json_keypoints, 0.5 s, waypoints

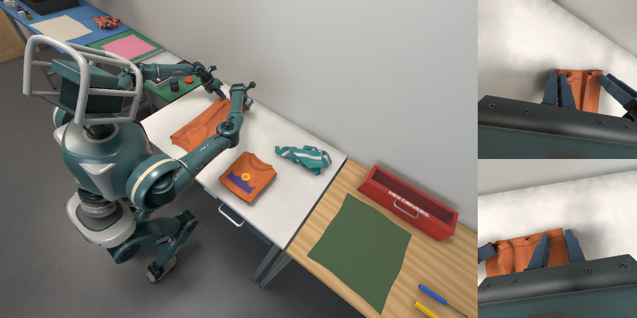R 723 -48 828, 51 13 -85, 15 -99 -6, 28. L 707 93 823, 43 -45 -78, -5 -88 48, 4. Base. Camera -128 -610 1690, 51 33 -80, 63 -77 9
{"right": {"points": [661.1, -63.8, 929.3, 719.0, -23.9, 829.2, 726.3, -71.4, 826.1]}, "left": {"points": [656.2, 147.2, 917.0, 706.7, 82.4, 828.7, 707.9, 103.4, 817.3]}, "base": [0.0, 0.0, 0.000]}

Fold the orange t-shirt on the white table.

{"right": {"points": [661.6, -65.1, 926.6, 719.2, -24.5, 826.5, 726.1, -72.0, 822.8]}, "left": {"points": [656.6, 146.6, 916.5, 706.7, 83.1, 827.3, 707.7, 100.6, 817.6]}, "base": [-0.3, 0.0, 0.000]}
